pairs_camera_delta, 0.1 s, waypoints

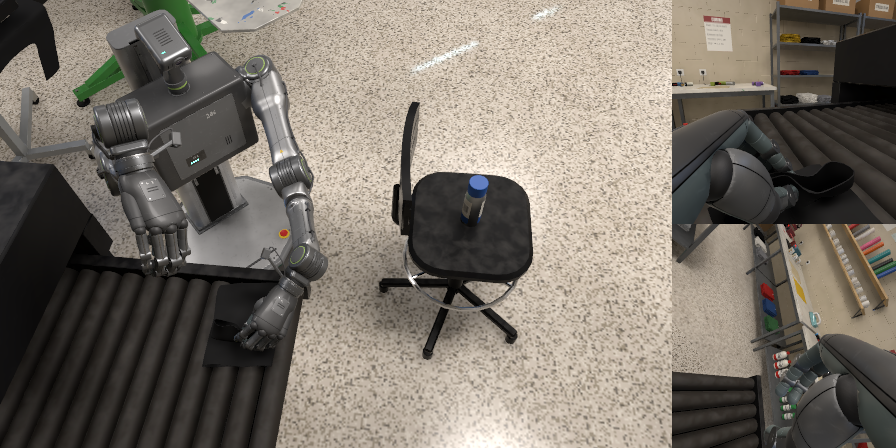R -313 60 976, -18 82 55, 69 51 -52, 35, tips 17 29 148, 25 83 149, 4 83 149, -15 84 145, -32 86 130. L -230 275 1319, -61 59 53, 15 -58 80, 0, tips 18 -47 147, 25 -64 149, 5 -63 148, -15 -59 144, -32 -60 130. Camera 2145, -7 -57 -82

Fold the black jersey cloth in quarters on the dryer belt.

R: position x=+0 y=-1 z=+0 grip=-1 thumb thumb_x=+0 thumb_y=+0 thumb_z=+0 index index_x=+0 index_y=+0 index_z=+0 middle middle_x=+0 middle_y=+1 middle_z=+0 ring ring_x=+0 ring_y=+0 ring_z=+0 little little_x=+0 little_y=+0 little_z=+0 | L: position x=-4 y=+7 z=-4 rotation rx=-3.5 ry=-0.5 rz=+0.4 grip=+1 thumb thumb_x=+1 thumb_y=-14 thumb_z=-5 index index_x=-1 index_y=+9 index_z=-4 middle middle_x=+0 middle_y=+3 middle_z=-1 ring ring_x=+0 ring_y=+0 ring_z=+0 little little_x=+0 little_y=+0 little_z=+0
